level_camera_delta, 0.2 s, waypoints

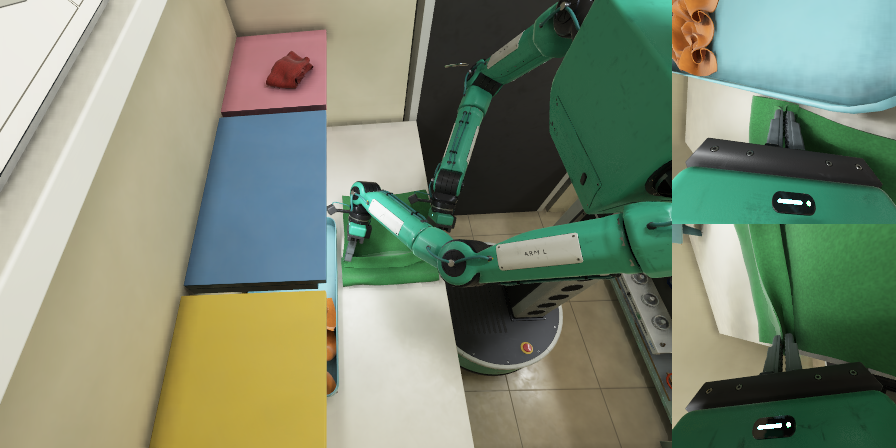R 220 999 472, -22 67 -71, -2 72 69, 5. L -40 999 457, -29 73 -62, -3 64 77, 5. Base. Camera 1027, -7 86 50, 100 8 0

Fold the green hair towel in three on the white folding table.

R500486501503500500501 L499486503502500500501 B500500500
